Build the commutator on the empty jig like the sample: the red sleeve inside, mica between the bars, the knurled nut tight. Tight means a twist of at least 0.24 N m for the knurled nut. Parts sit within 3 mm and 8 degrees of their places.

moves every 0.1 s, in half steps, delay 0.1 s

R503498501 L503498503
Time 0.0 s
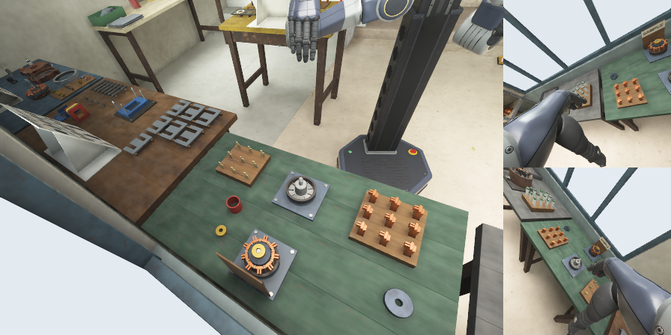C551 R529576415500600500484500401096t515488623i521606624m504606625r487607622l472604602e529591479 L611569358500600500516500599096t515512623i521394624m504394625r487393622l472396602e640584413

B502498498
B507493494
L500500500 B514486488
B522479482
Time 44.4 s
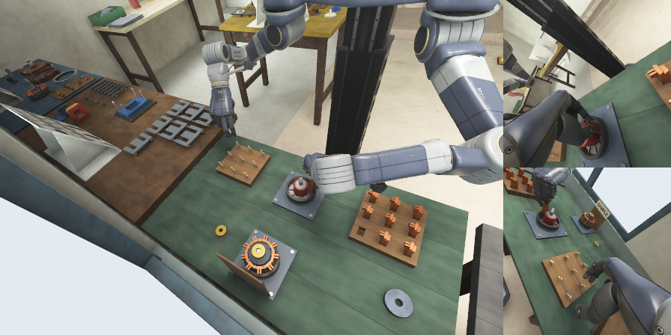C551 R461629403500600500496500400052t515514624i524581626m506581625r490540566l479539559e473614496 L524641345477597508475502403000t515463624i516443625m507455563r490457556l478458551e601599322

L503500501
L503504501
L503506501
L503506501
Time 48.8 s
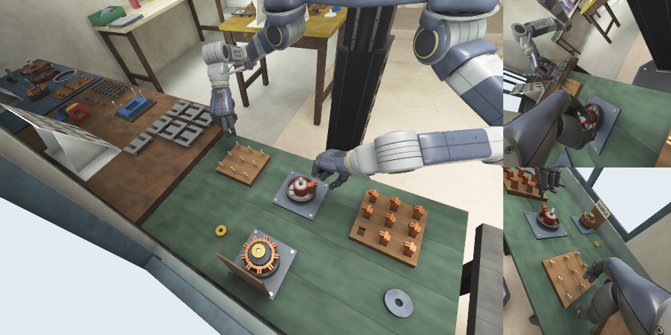C551 R461629403500600500496500400052t515514624i524581626m506581625r490540566l479539559e473614496 L531635340482598492554503416009t515470624i515436626m506456574r490460566l479461559e626603327

L514500492503466497500
L514500492501464497500
L514500492501464497500e529496512
L516500491503466497500
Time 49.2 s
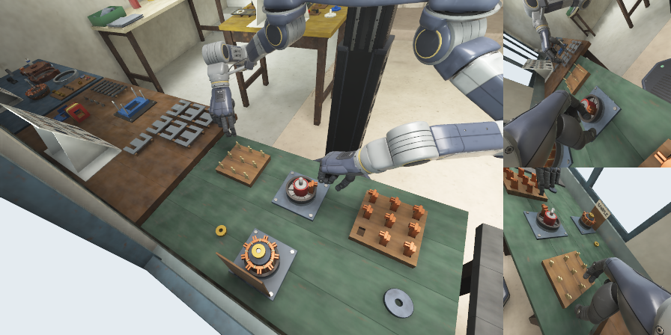C551 R461629403500600500496500400052t515514624i524581626m506581625r490540566l479539559e473614496 L534635338487599489575502434009t515470624i515436626m506456574r490460566l479461559e632603330

L516500491502466499500
L514500492502464499500
L515500494504464498500
L515502494504464498500e520496511
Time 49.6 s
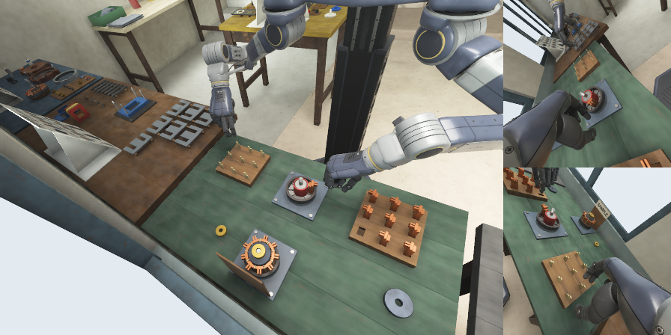C551 R461629403500600500496500400052t515514624i524581626m506580625r490540566l479539559e473614496 L537635336492599488590502457009t515470624i515436626m506456574r490460566l479461559e638603333

L514502492502464499500
L514500492502466499500
L514500492504466498500
L514500492504464498500
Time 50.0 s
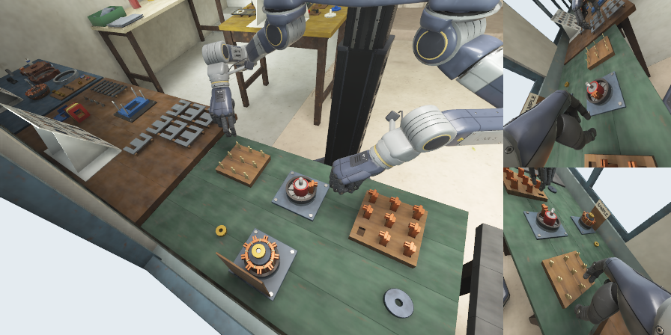C551 R461629403500600500496500400052t515514624i524581626m506581625r490540566l479539559e473614496 L540636334496599489599502483009t515470624i515436626m506456574r490460566l479461559e643603336

L512502493504464498500
L512502493504464498500
L514500492502464499500
L516500491503464501500e508504508
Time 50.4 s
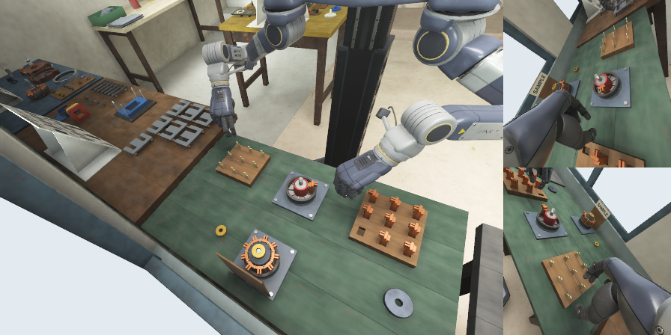C551 R461629403500600500496500400052t515514624i524581626m506580625r490540566l479539559e473614496 L543636332500600491599501511009t515470624i515436626m506456574r490460566l479461559e644605338

L516500491503466501500
L514500492503466501500
L514500492504464500500
L516500491504464500500
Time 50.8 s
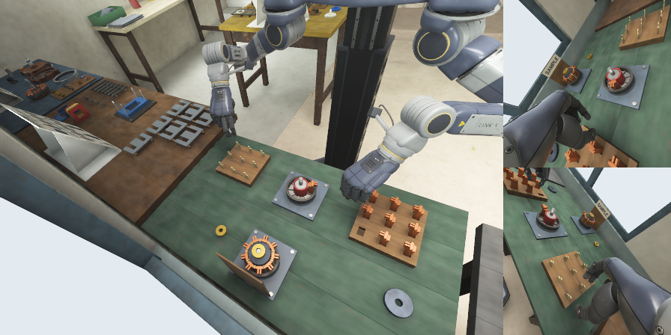C551 R461629403500600500496500400052t515514624i524581626m506580625r490540566l479539559e473614496 L546636330501600494593501537009t515470624i515436626m506456574r490460566l479461559e645607340

L514498492503466501500
L514498492503464501500
L515500494503464501500
L515502494503466501500
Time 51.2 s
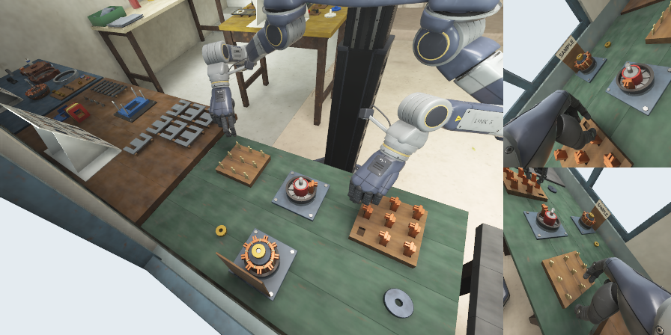C551 R461629403500600500496500400052t515514624i524581626m506580625r490540566l479539559e473614496 L549636328502600497579500561009t515470624i515436626m506456574r490460566l479461559e644610341

L516506491503466501500e491508499
L515510489501464502500
L512518493501472502500
L506528499500484500500
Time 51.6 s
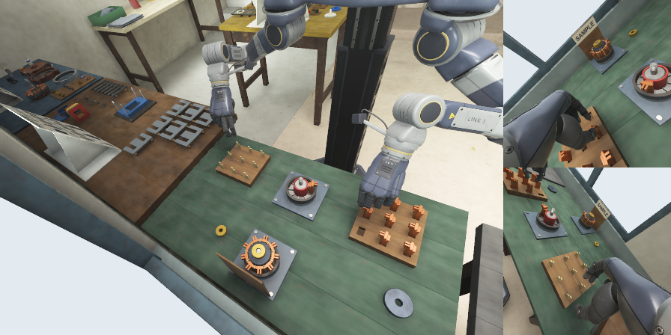C551 R461629403500600500496500400052t515514624i524581626m506580625r490540566l479539559e473614496 L552638326500600499559500581009t515470624i515436626m506456574r490460566l479461559e642613342

L504526500
L503512501
hold
hold
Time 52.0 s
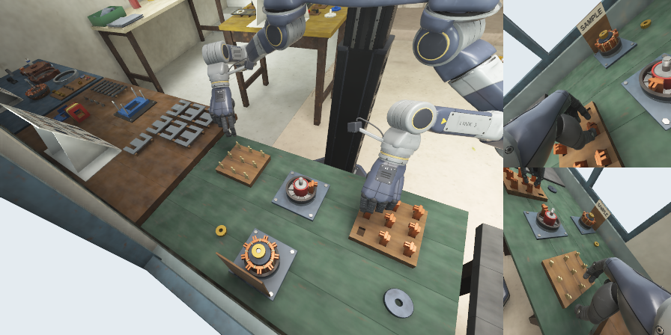C551 R461629403500600500496500400052t515514624i524581626m506580625r490540566l479539559e473614496 L553642325500600500553500585009t515470624i515436626m506456574r490460566l479461559e642616344

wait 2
L500504500
L499508498
L501512497
L502514499
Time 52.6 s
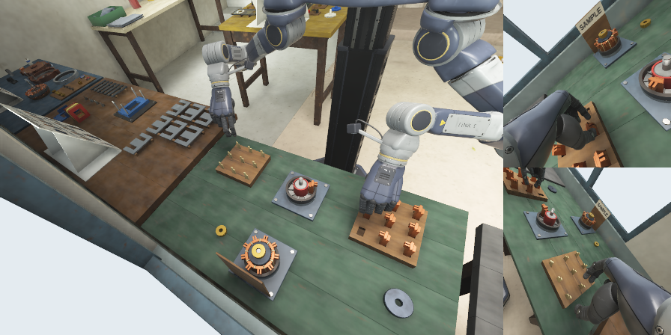C551 R461629403500600500496500400052t515514624i524581626m506581625r490540566l479539559e473614496 L553644325501600500554500584009t515470624i515436626m506456574r490460566l479461559e642616344

L501512502
L501508502
hold
hold
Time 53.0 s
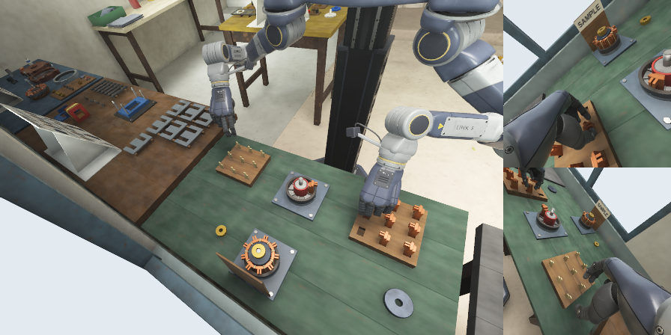C551 R461629403500600500496500400052t515514624i524581626m506580625r490540566l479539559e473614496 L553646325501600500554500584009t515470624i515436626m506456574r490460566l479461559e643617346

L501500502
hold
Lt500497500i500505500
Lt500496500i500506500
Lt500496500i501506500
Lt500496500i501504499
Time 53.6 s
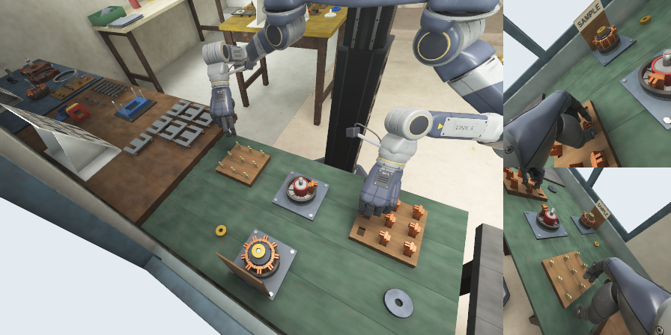C551 R461629403500600500496500400052t515514624i524581626m506580625r490540566l479539559e473614496 L553646325501600500553500584004t515467624i516441626m506456574r490460566l479461559e643618346

Lt500496500i500503500
Lt500499500
Lt501496498i501507498m500500499r500500499l500500499
Lt501492497i502511496m500500497r500500497l500500497
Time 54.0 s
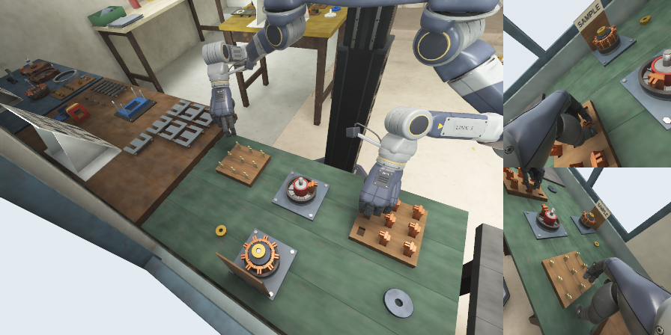C551 R461629403500600500496500400052t515514624i524581626m506580625r490540566l479539559e473614496 L553646325501600500553500584001t515466625i516443626m506456574r490460566l479461559e643618346

Li502509496
Lt501490497i502509497m500500497r500500497l500500497
Li501509497m500500497r500500497
Lm500500497l501499498
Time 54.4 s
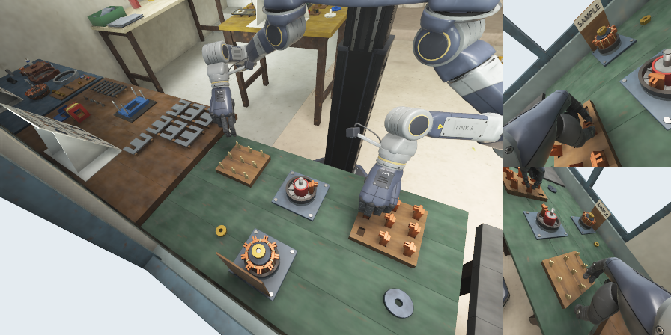C551 R461629403500600500496500400052t515514624i524581626m506580625r490540566l479539559e473614496 L553646325501600500553500584000t515465624i517445625m506456571r490460562l479460556e643618346

Lm500500497r500500497l501499498
L503496501
L503486501m500500497r500499497l500500498
L501472502500502500500
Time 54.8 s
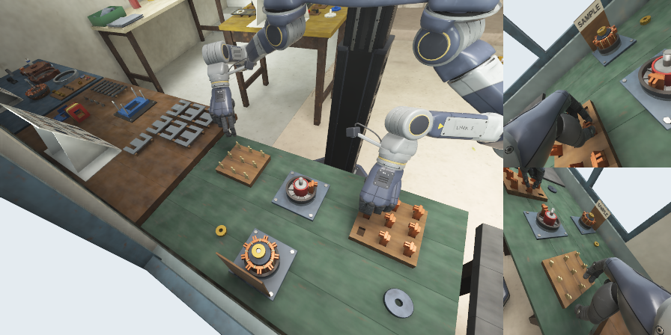C551 R461629403500600500496500400052t515514624i524581626m506580625r490540566l479539559e473614496 L553646325501600500553500585000t515465624i516445625m506456567r490460559l479459553e643618346

L501456502500516500500m500500497r500499498l500500498e506472482
L501446502500528500500
L501446502500534500500m500499497r500499499l500499499
L499452503501536502500
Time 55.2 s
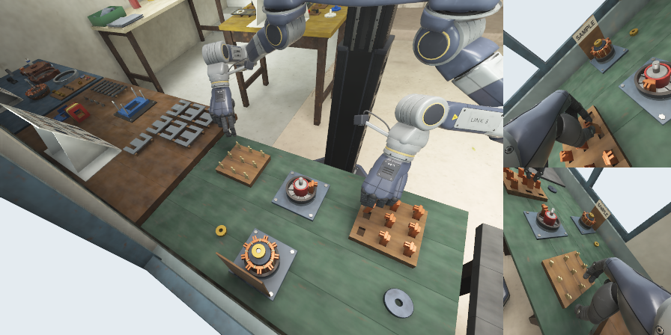C551 R461629403500600500496500400052t515514624i524581626m506580625r490540566l479539559e473614496 L553636325501600500565500576000t515465624i516445625m506456564r490459557l479459551e644612342

L494464507501534502500
L488478514500534500500r499499499l500499500
L484488518500536500500e502482488
L482496519500536500500
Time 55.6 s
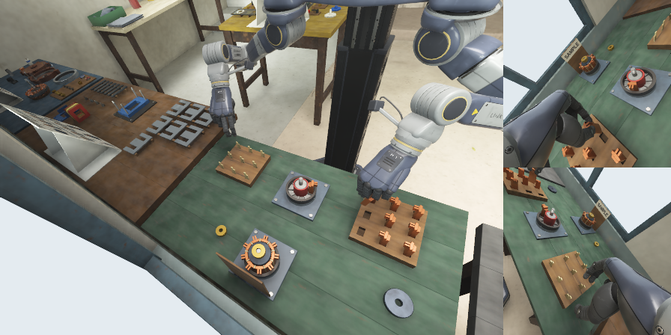C551 R461629403500600500496500400052t515514624i524581626m506580625r490540566l479539559e473614496 L551630327500600500583500555000t515465624i516445625m506455563r490458556l478458551e646607340

L482498519500534500500
L483498520498534501500
L483498520498534501500
L483498520500536500500
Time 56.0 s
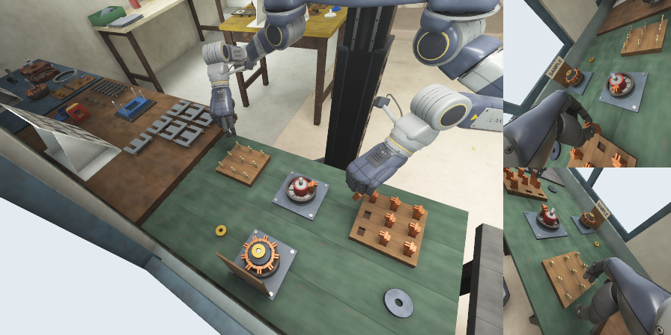C551 R461629403500600500496500400052t515514624i524581626m506580625r490540566l479539559e473614496 L546629331500600499596500528000t515465624i516445625m506455563r490457556l478458551e644605338

L483498520500536500500
L483498520498534501500
L483498520498534501500e482488484
L480496519500534500500
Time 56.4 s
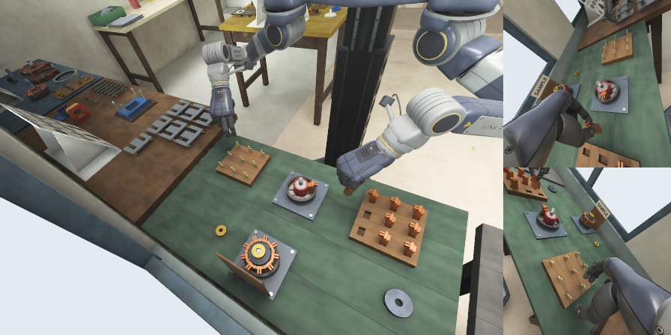C551 R461629403500600500496500400052t515514624i524581626m506580625r490540566l479539559e473614496 L542629335500600498600500504000t515465624i516445625m506455563r490457556l478458551e642604335

L480496519500534500500
L481498521498536501500
L483498520498536501500
L483496520498534501500
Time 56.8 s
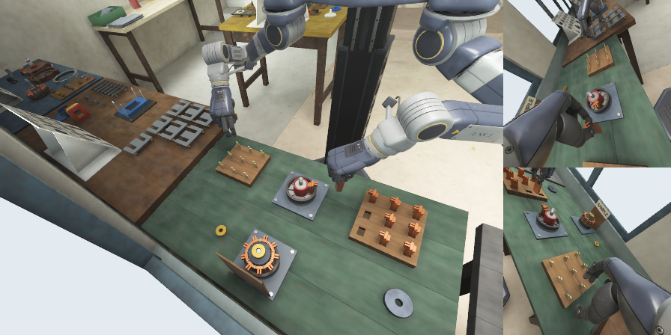C551 R461629403500600500496500400052t515514624i524581626m506580625r490540566l479539559e473614496 L537629339499600497597500477000t515465624i516445625m506455563r490457556l478458551e636603331

L483498520500534500500
L481500521500534500500
L481498521498534501500e464490483
L483496520499536503500
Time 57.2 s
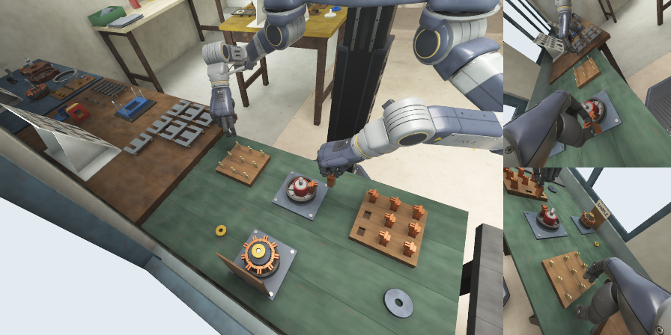C551 R461629403500600500496500400052t515514624i524581626m506581625r490540566l479539559e473614496 L533629343499600497588500452000t515465624i516445625m506455563r490457556l478458551e629602328

L483498520501536502500
L482498519500534500500
L484498518498534501500
L484498520498534501500
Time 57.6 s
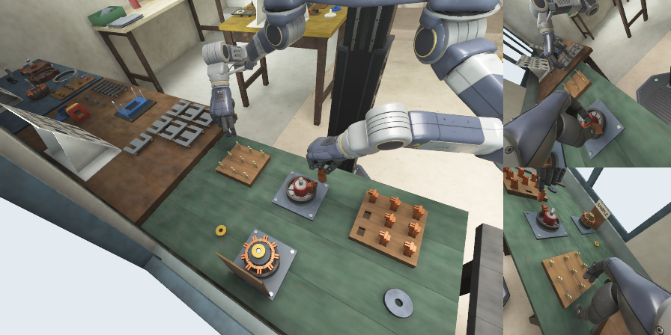C551 R461629403500600500496500400052t515514624i524581626m506580625r490540566l479539559e473614496 L528628348497600497571500430000t515465624i516445625m506455563r490457556l478458551e620601325

L483498520498534501500e458488488
L484498518501534502500
L488504514500526500500
L493508509500516500500
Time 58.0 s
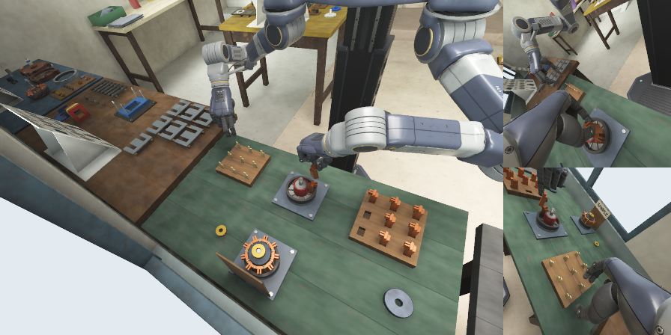C551 R461629403500600500496500400052t515514624i524581626m506580625r490540566l479539559e473614496 L524629351495600498551500414000t515465624i516445625m506455563r490457556l478458551e611599322

hold
hold
L503498501498500501500
hold
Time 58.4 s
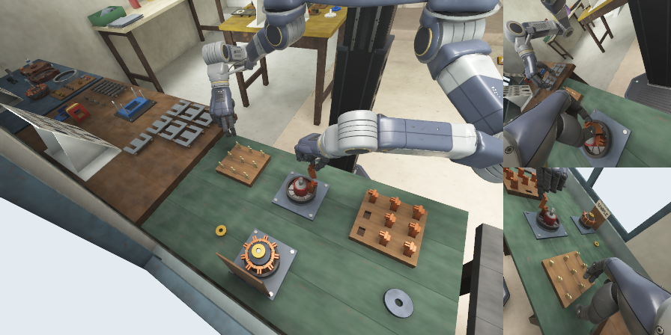C551 R461629403500600500496500400052t515514624i524581626m506580625r490540566l479539559e473614496 L524630352495600498547500412000t515465624i516445625m506455563r490457556l478458551e608599322

hold
L503498501499500503500t501488496i502512495
L503500501499500507500t501487496i502513495
L503500501498500510500
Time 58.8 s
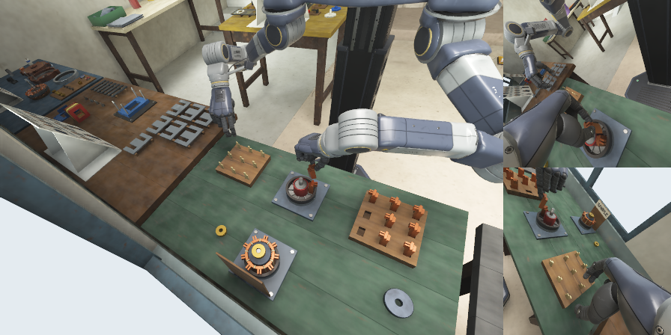C551 R461629403500600500496500400052t515514624i524581626m506580625r490540566l479539559e473614496 L524630352494600497547500412000t515465624i516445625m506455563r490457556l478458551e608599322

L503502503496498510500
L504506505496498510500
L504510505496500510500
L503512503498500510500
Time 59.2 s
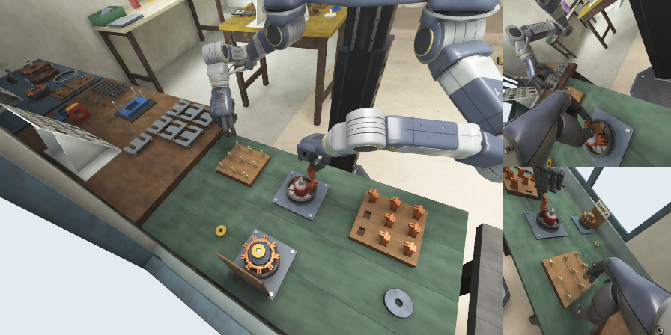C551 R461629403500600500496500400052t515514624i524581626m506580625r490540566l479539559e473614496 L524631353486599494547501412000t515465624i516445625m506455563r490457556l478458551e612602324

L503512503497498508500
L502512504497500508500
L502514504497500508500e514510507
L503514503499500507500
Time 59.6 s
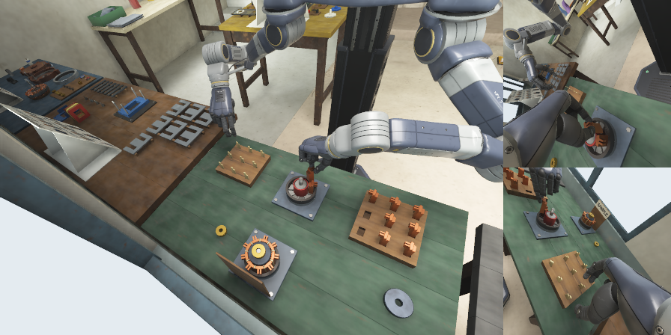C551 R461629403500600500496500400052t515514624i524581626m506580625r490540566l479539559e473614496 L523634353480598492548502412000t515465624i516445625m506455563r490457556l478458551e615606326

L503512501499498507500
L503510501498498505500
L502506504497500503500
L503502501
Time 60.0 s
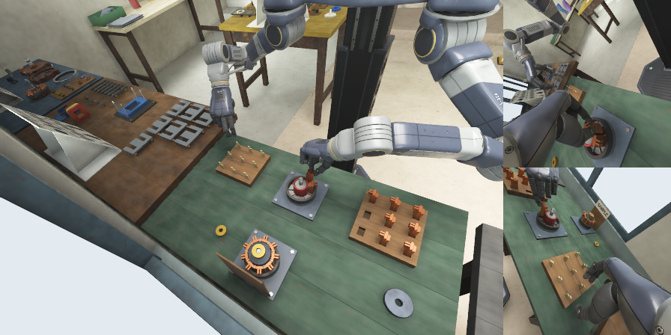C551 R461629403500600500496500400052t515514624i524581626m506580625r490540566l479539559e473614496 L523637353476597490548503412000t515465624i516445625m506455563r490457556l478458551e618609328

L503500501
hold
hold
hold
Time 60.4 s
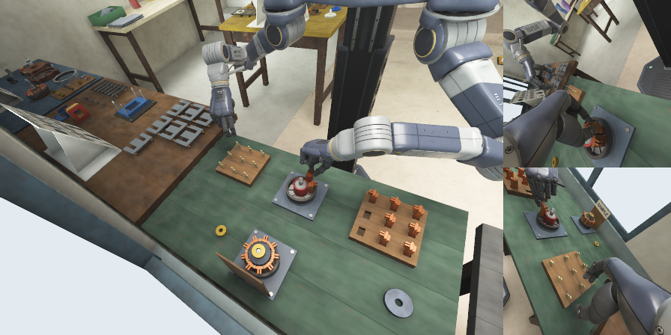C551 R461629403500600500496500400052t515514624i524581626m506580625r490540566l479539559e473614496 L523637353476596490548503412000t515465624i516445625m506455563r490457556l478458551e619609328

L502502499501498502500
L502506499500496504500
L503508501499496503500
L501508502
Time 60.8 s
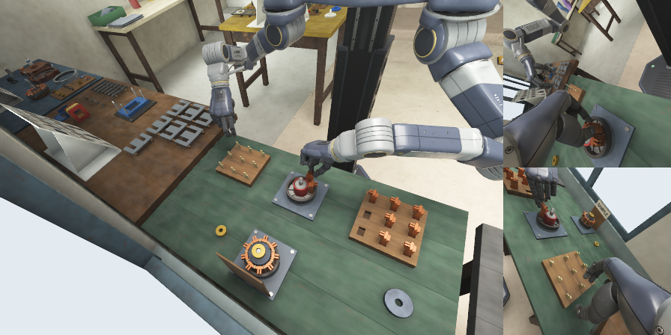C551 R461629403500600500496500400052t515514624i524581626m506580625r490540566l479539559e473614496 L523638353474596489550503413000t515465624i516445625m506455563r490457556l478458551e620610329

L502510499500498500500
L502510499
L502508499
hold
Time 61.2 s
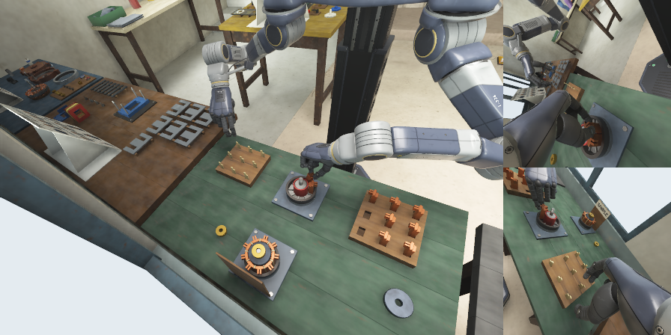C551 R461629403500600500496500400052t515514624i524581626m506580625r490540566l479539559e473614496 L523641353475596489551503414000t515465624i516445625m506455563r490457556l478458551e620612330

hold
L501498502
hold
hold
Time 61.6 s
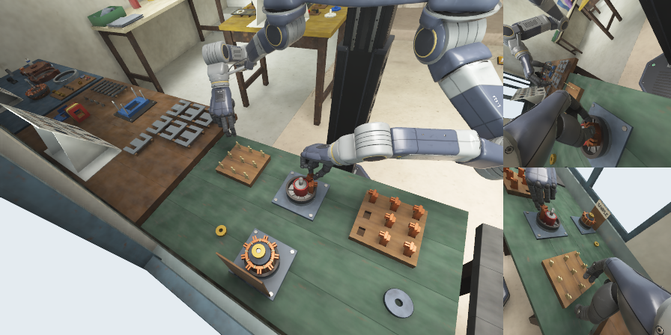C551 R461629403500600500496500400052t515514624i524581626m506580625r490540566l479539559e473614496 L523641353475596489551503414000t515465624i516445625m506455563r490457556l478458551e620612330

hold
L503500501501500502500
L503502503501498502500
L503506503501496502500
L503506503
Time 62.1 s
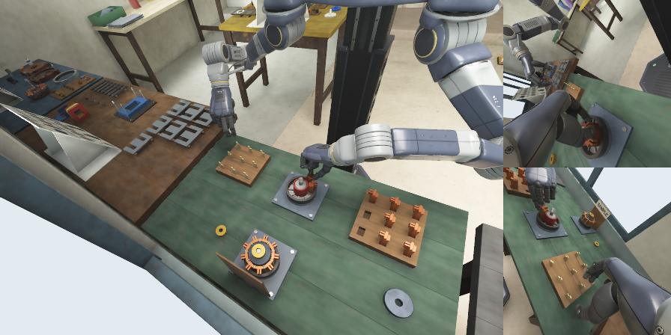C551 R461629403500600500496500400052t515514624i524581626m506581625r490540566l479539559e473614496 L523642353474596489551504414000t515465624i516445625m506455563r490457556l478458551e621613331

L503504501
L503502501
hold
hold
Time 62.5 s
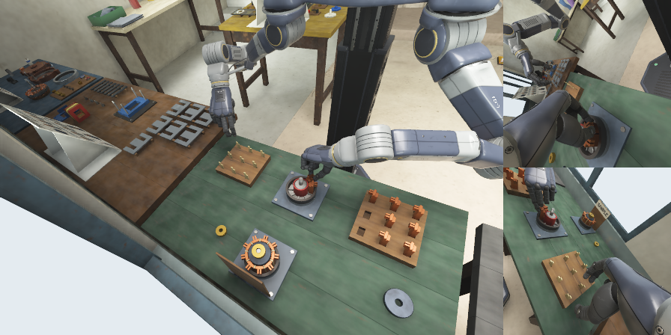C551 R461629403500600500496500400052t515514624i524581626m506580625r490540566l479539559e473614496 L523643353474596489552505415000t515465624i516445625m506455563r490457556l478458551e621614331

hold
L503498503
hold
hold
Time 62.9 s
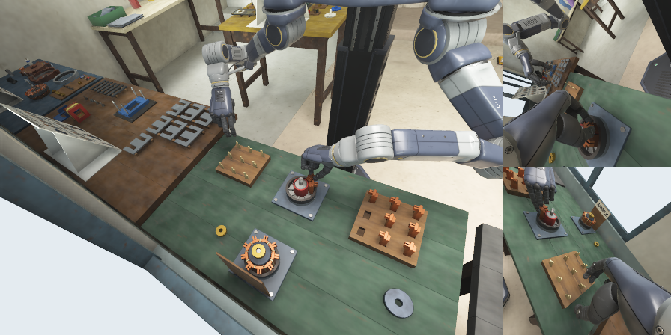C551 R461629403500600500496500400052t515514624i524581626m506580625r490540566l479539559e473614496 L524643353474596489552505415000t515465624i516445625m506455563r490457556l478458551e622614331

hold
Lt501493498i501506498
Lt501500500i500501500
Lt500502500i500499500
Lt500503500i500498500
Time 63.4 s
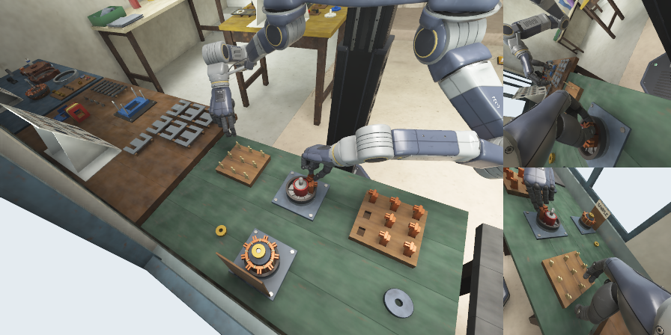C551 R461629403500600500496500400052t515514624i524581626m506580625r490540566l479539559e473614496 L524643353474596489552505415001t515466624i516444626m506455563r490457556l478458551e622614332

L503500501i500497500
hold
Lt500499500i499497500m500500502r500501502l500501501
Li499497500m500501505l500502503
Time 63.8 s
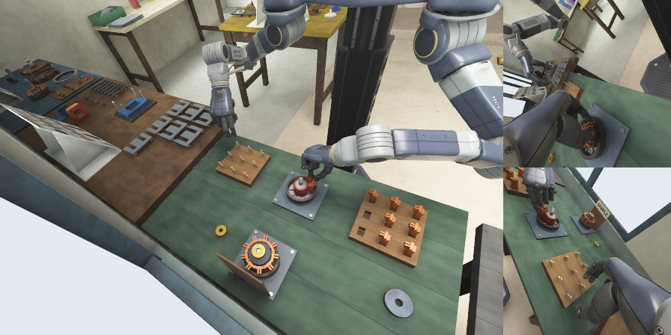C551 R461629403500600500496500400052t515514624i524581626m506580625r490540566l479539559e473614496 L524643353474596489552505415005t515468624i516442626m506455563r490457556l478458551e622614332

Lm500503506r500502506l501502506
Lm500500505r500501504l500501504
L502496499m500499504l500500502
L502492499m500499504r500500502l500500502
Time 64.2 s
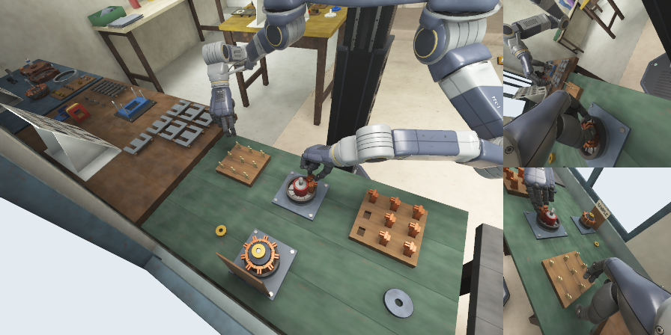C551 R461629403500600500496500400052t515514624i524581626m506580625r490540566l479539559e473614496 L524643353474596489552505415005t515467624i515439626m506456569r490459562l478460556e622614332

Lm500500502r500501503
Lt500501500m500500502
L503498501m500500502r500500502l501500501
Lr500500502
hold
L501490502t501502500i500497500r500500501l500501501
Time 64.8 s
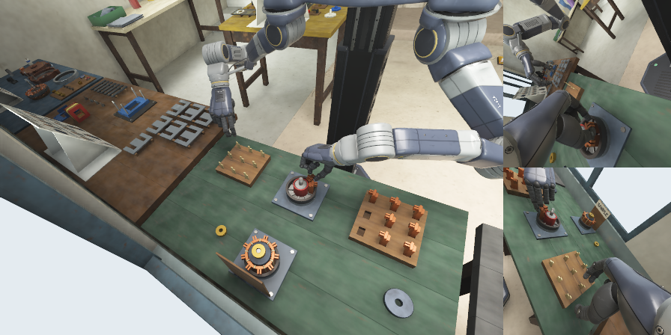C551 R461629403500600500496500400052t515514624i524581626m506580625r490540566l479539559e473614496 L524642353474596489552505415006t515468624i515439626m507456573r490460565l479460558e622613331

L501474502500498500500
L503466501500488500500t500502500i500498500e504482490
L504470498500474500500
L508478492500466500500
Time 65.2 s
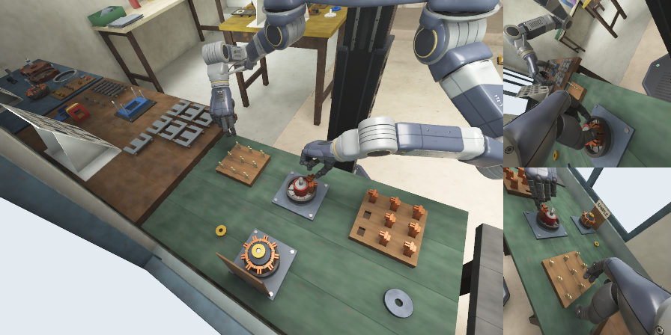C551 R461629403500600500496500400052t515514624i524581626m506580625r490540566l479539559e473614496 L524637353474596488556505417009t515470624i515436626m507456574r490460566l479461559e622611330

L516486482501462497500
L521494474503462497500
L522500469505464496500
L522502471505464496500e529500512
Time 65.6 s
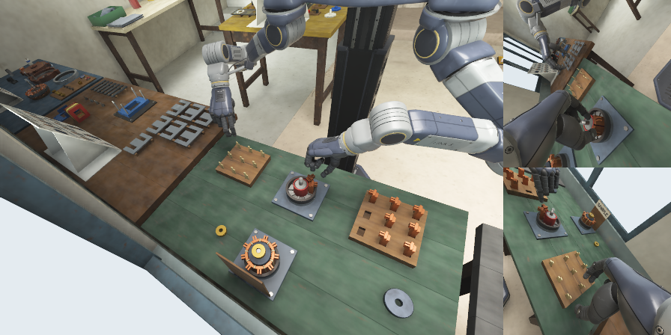C551 R461629403500600500496500400052t515514624i524581626m506580625r490540566l479539559e473614496 L527634349480596483576504436010t515471624i515436626m507456574r490460566l479461559e627610331

L524502470503464497500
L524502470503464497500
L522500471506464498500
L522500471506464498500
